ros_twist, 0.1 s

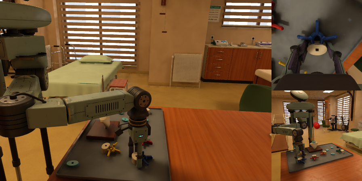R 711 -45 23, 0 0 -100, 54 -84 0, 56. Base. Camera 874 -642 501, -26 91 -32, 96 29 2

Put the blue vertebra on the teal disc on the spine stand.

twist: {linear: {x: 0.000, y: 0.000, z: 0.000}, angular: {x: 0.00, y: 0.00, z: 0.00}}
gripper: {position: 0.040}
cmd_vel: {linear: {x: 0.000, y: 0.000}, angular: {z: 0.00}}
